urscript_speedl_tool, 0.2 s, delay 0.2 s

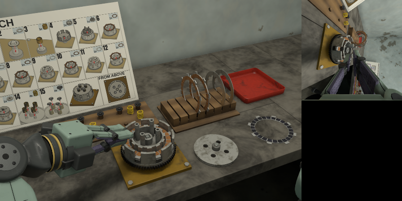R -76 423 481, 66 37 66, 28 -93 25, 8. Base. Camera 538, -1 57 82, 100 3 0

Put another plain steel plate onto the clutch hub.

speedl(in_tool([0.014, 0.096, 0.081, 0.61, -0.14, 0.18]), a=5)
rq_move(227)
set_base([0.000, 0.000, 0.00])
